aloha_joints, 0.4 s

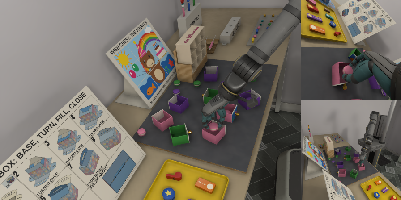R joints -49 37 -9 98 -29 11 44, 468 342 58, 0 0 -100, 90 44 0, 14, tips 13 21 105, 13 59 105, 6 38 54. Torso joints 530. Base. Camera 311 948 677, 41 -68 -61, -91 -38 -19
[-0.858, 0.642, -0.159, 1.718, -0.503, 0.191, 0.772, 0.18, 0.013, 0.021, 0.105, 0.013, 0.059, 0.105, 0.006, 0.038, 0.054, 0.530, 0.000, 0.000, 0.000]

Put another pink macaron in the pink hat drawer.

[-0.876, 0.666, -0.180, 1.718, -0.505, 0.168, 0.788, 0.00, 0.013, 0.028, 0.103, 0.014, 0.052, 0.104, 0.006, 0.038, 0.054, 0.530, 0.000, 0.000, 0.000]
